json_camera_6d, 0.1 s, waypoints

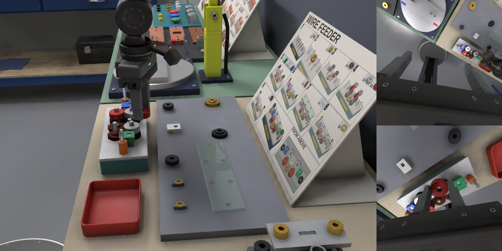R -102 -34 909, 1 88 47, -24 46 -86, 35. L -174 -470 1015, 2 88 47, 38 43 -82, 110. Camera 504, -2 -88 -47
{"right": {"position": [-0.102, -0.034, 0.909], "rotation": [0.971, 0.098, -0.216, -0.237, 0.458, -0.857], "gripper": 0.035}, "left": {"position": [-0.174, -0.470, 1.015], "rotation": [0.925, -0.191, 0.328, 0.379, 0.428, -0.820], "gripper": 0.110}}

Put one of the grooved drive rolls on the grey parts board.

{"right": {"position": [-0.059, -0.020, 0.921], "rotation": [0.971, 0.096, -0.218, -0.238, 0.459, -0.856], "gripper": 0.031}, "left": {"position": [-0.174, -0.469, 1.015], "rotation": [0.925, -0.191, 0.328, 0.379, 0.428, -0.820], "gripper": 0.110}}
